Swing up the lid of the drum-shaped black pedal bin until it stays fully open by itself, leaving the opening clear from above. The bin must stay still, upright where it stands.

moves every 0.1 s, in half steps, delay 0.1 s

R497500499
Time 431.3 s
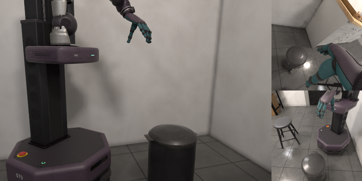C511 R503489513500600500588500453096t515488623i521606624m504606625r487607622l472604602e408384505

Rt507504501i500503499m500501500
Rt537526501i501509496m500509499r500504499
Rt557557487i503525486m500522495r499513495l497504497
R499498498t548581466i505530479m500538483r497528485l494509493
Rt508586454i504527478m500534480r496530480l490516486
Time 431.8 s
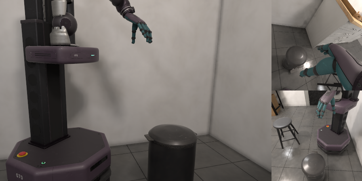C511 R502489513500600500588500453094t541503625i522611622m504613625r487609621l472605602e408384505

Rt485559465i503515485m501521484r496520485l491516485
Rm501508492r498510491l494510489
Rt488509497r499504495
Rt493504498l499503496
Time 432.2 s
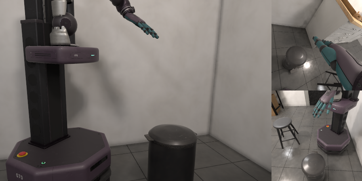C511 R503489512500600500588500453032t563599577i526640601m505652603r483643600l461620589e408384505

R496516493499496498500m500501499l499503497
R491542484499492496500
R486562477501488496500t498501500l499502497
R484568476501486496500t499501500l500502498
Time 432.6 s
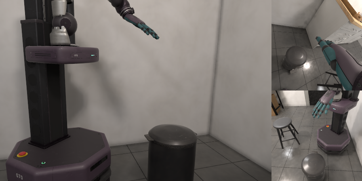C511 R502491511501600499589499455029t557603575i527640601m505653602r482644597l460622586e409384506

R484566478501486496500t501500500l500500499
R484564478499486496500
R485558480499488496500t499500500
R486552481499488498500
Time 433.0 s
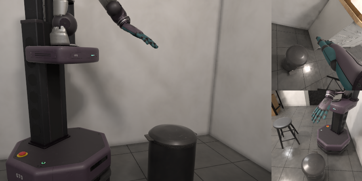C511 R500503507503600499593497462028t557604575i527640601m505654602r482644597l460623585e416384508

R486548481501490497500
R488546483501490497500
R489546485501490496500i500503496
R488556481499488496500e578516469
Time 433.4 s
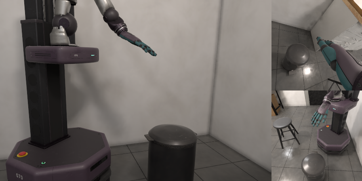C511 R498512504504600499595496469028t555604575i527640601m505654602r482644597l460623585e424385510

R484572476501484496500e606528449
R482586470501480496500e630544429
R477600467502478493500e652570411
R476610466501476491500e660598396
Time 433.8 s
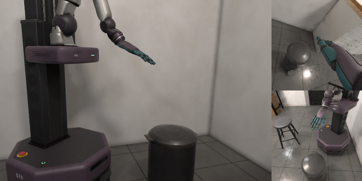C511 R495524500506600499597494477028t555604575i526640601m505654602r482644597l460623585e441389503

R473618462501474491500e653624375
R473618462502474493500e630644368
R473618460502474493500e606654372
R472620459501474491500
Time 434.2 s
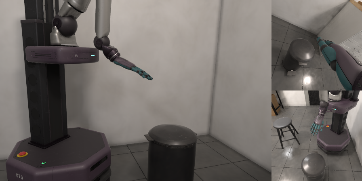C511 R492543494510599500599490492028t555604575i526640601m505654602r482644597l460623585e467408483

R472620459499474492500
R470622459499474492500
R470620459499476492500
R472620459500476494500
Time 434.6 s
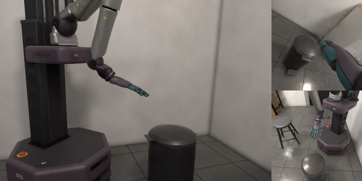C511 R488564487515599503599485507028t555604575i526640601m505654602r482644597l460623585e479435464

R472620459500476494500
R474616458500476494500
R476600464498478494500
R481576473498482494500
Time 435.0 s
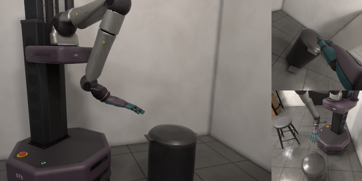C511 R483585480518598505596481521028t555604575i526640601m505654602r482644597l460623585e481460454

R489544485
hold
hold
R500500500
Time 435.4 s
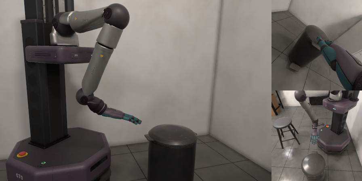C511 R481595476520598506593479529028t555604575i526640601m505654602r482644597l460623585e479471451

hold
R500508500
R501540502
R503576503501502502500
R508604504
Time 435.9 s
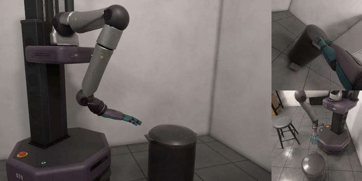C511 R481597476520598506593479529028t555604575i526640601m505654602r482644597l460623585e479473451

R512610505
R517600507
R521584508
R528560510
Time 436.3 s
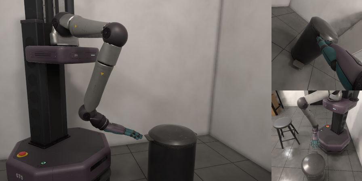C511 R483615477519598506594480528028t555604575i526640601m505654602r482644597l460623585e478489452

R530540509
R533520510
R528506510
R521494506
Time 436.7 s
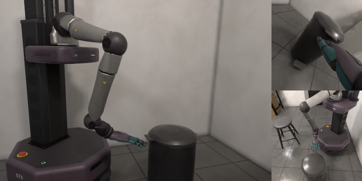C511 R488624479519598506594480528028t555604575i526640601m505654602r482644597l460623585e478496455

R512484505
R505474503
R503464501
R500454500
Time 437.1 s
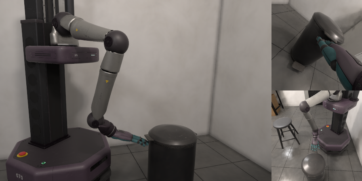C511 R491622479519598506594480528028t555604575i526641601m505654602r482644597l460623585e479493455

R502442499
R507426502
R516410503m499502498
R526392509e521394514
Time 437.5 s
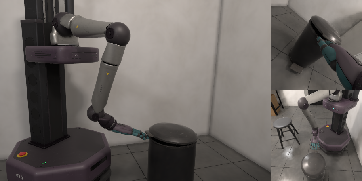C511 R491613479519598506594480528028t555604575i526641601m505652604r482644597l460623585e481485455

R537380511m499503497
R549376516m499502497
R558376517m499501498
R567382520
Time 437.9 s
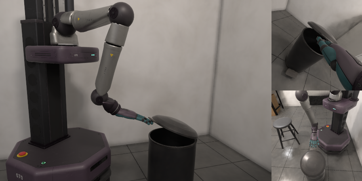C511 R497594481520598506594480528028t555604575i526641601m504653603r482644597l460623585e484465457

R575386524m499503496
R583394528
R591402529
R600412531
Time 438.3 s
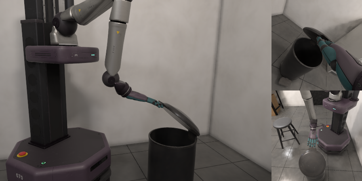C511 R509574485519598506594480528028t555604575i526641601m504652603r482644597l460623585e483442465

R607422533m500502498
R612434533
R612446535m501501499
R610458534
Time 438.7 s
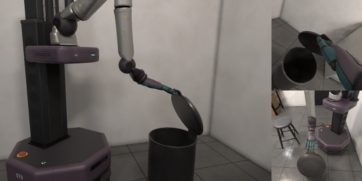C511 R527561490519598506594480528029t555604575i526641600m504654601r482644597l460623585e481429474

R603468532
R589478528m501500500
R574486522
R556492518
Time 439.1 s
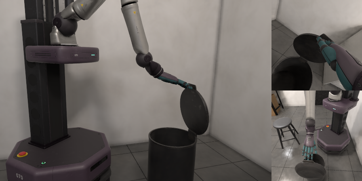C511 R546555496519598506594480528029t555604575i526641600m504654601r482644597l460623585e482427479

R542494512
R528498510m500500501
R518498505
hold
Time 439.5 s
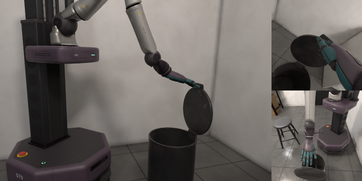C511 R554554498519598506594480528029t555604575i526641600m505654601r482644597l460623585e483429480

hold
R500498500
hold
hold
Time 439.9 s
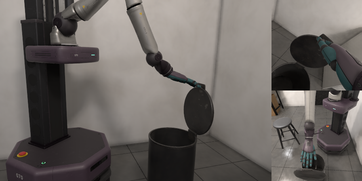C511 R556554499519598506594480528029t555604575i526641600m505654602r482644597l460623585e484429480

hold
hold
R497498499
R497496499
hold
R497496499
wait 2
R493498498
R472496492
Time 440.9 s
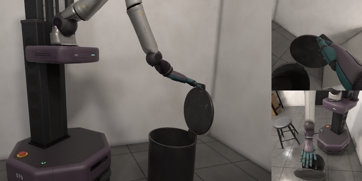C511 R555554499519598506594480528029t555604575i526641600m505654602r482644597l460623585e484429480

R442494483
R411490472
R390488466e470466484
R379486463
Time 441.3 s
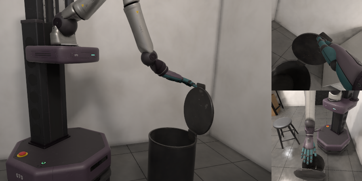C511 R550553497519598506594480528029t555604575i526641600m505654602r482644597l460623585e481426479

R375488463500498500500
R373488463
R375488463i500502497
R375488463
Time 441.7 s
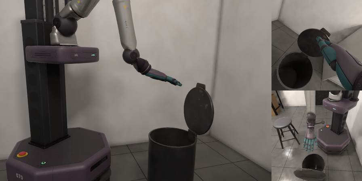C511 R527551490520598506594479529029t555604575i526641600m505654602r482644597l460623585e475420475

R375488463
R375488463500500500500
R375488463
R375488463
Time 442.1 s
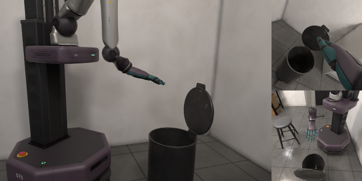C511 R505549483520598506593479529028t555604575i526641601m505654602r482644597l460623585e468417468

R377488464
R393490469
R417492476
R449496485
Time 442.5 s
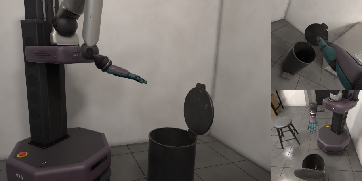C511 R484547477521598506593479529028t555604575i526641601m505654602r482644597l460623585e460416460

hold
hold
hold
hold
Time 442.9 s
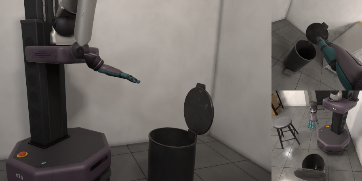C511 R478546475520598506593479529028t555604575i526641601m505654602r482644597l460623585e458416457

R498498501
hold
hold
hold
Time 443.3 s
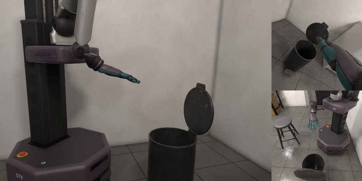C511 R478546475520598506593479529028t555604575i526641601m505654602r482644597l460623585e458415457

hold
hold
hold
hold
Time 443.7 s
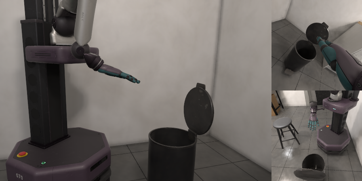C511 R478546475520598506593479529028t555604575i526641601m505654602r482644597l460623585e457415457

done
